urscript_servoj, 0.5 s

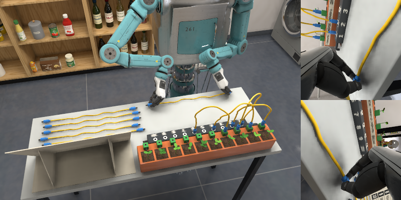R joints 47 50 -98 130 -6 -107 73, 334 -281 25, 3 -57 -82, 100 3 2, 1, tips 15 35 124, 16 58 125, 6 45 62. L joints 7 11 -58 116 -46 -105 32, 331 135 23, 3 57 -82, -100 2 -3, 2, tips 17 -34 124, 16 -57 125, 6 -45 62. Torso joints 332. Base. Camera 1208 -446 987, -68 12 -72, 19 98 -1
servoj([0.8233, 0.8721, -1.7022, 2.2745, -0.1116, -1.8685, 1.2674]) # right
rq_move(252) # right
set_thumb([0.015, 0.035, 0.124]) # right
set_index([0.016, 0.058, 0.125]) # right
set_middle([0.006, 0.045, 0.062]) # right
servoj([0.1293, 0.1893, -1.0057, 2.0280, -0.7957, -1.8374, 0.5503]) # left
rq_move(250) # left
set_thumb([0.017, -0.034, 0.124]) # left
set_index([0.016, -0.057, 0.125]) # left
set_middle([0.006, -0.045, 0.062]) # left
set_torso([0.332])
set_base([0.000, 0.000, 0.0000])

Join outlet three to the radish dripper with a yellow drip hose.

servoj([0.8901, 0.9027, -1.6105, 2.3603, -0.0197, -1.8791, 1.3111]) # right
rq_move(255) # right
set_thumb([0.020, 0.071, 0.105]) # right
set_index([0.024, 0.023, 0.105]) # right
servoj([0.1981, 0.1014, -0.9414, 2.0711, -0.7977, -1.8941, 0.5343]) # left
rq_move(255) # left
set_thumb([0.019, -0.051, 0.118]) # left
set_index([0.019, -0.038, 0.118]) # left
set_middle([0.006, -0.046, 0.060]) # left
set_torso([0.333])
set_base([0.000, 0.000, -0.0001])
